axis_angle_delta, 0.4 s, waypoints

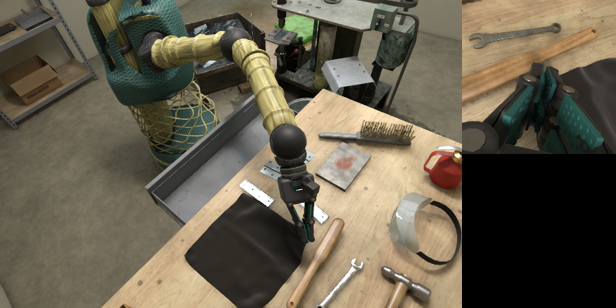R 579 -1183 969, 9 -70 -70, -99 -12 -1, 3. Camera 469 -1481 1673, -7 63 -77, 99 -4 -13

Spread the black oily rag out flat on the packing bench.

position: 0.0 1.0 1.2; rotation: -0.98 0.14 -0.15 0.5; gripper: 0.4
